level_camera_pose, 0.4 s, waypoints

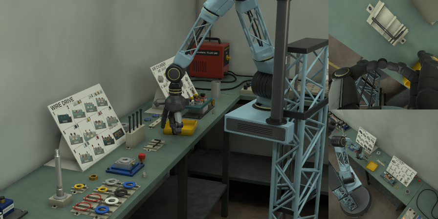R 45 739 2147, -1 100 -1, -26 0 96, 20, tips 0 -25 158, 30 99 175, 0 19 160, -30 105 172. Base. Camera 809, 0 28 96, 100 1 0
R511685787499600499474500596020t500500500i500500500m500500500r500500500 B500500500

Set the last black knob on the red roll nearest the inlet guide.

R516672804500600500429500571005t500514492i500496501m500478488r500493504
